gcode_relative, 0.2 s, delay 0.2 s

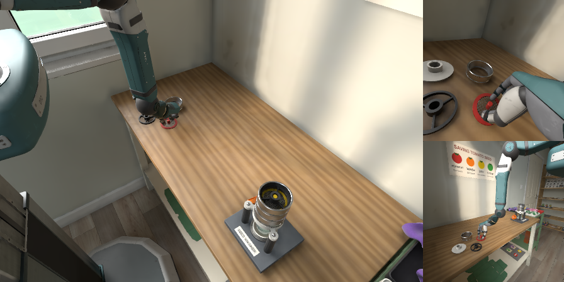R 441 352 19, -9 31 -95, 96 28 -1, 16, tips 15 24 124, 15 68 125, 7 43 69. Camera 259 -436 718, 30 62 -72, 90 -43 0

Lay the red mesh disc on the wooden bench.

G91 G1 X0.1 Y-0.9 Z6.9 A0.0 B0.0 C0.0 S35.1
M100 (thumb) 0.1 -17.2 0.0
M100 (index) 0.0 18.0 0.0
M100 (middle) -1.0 -0.2 1.7
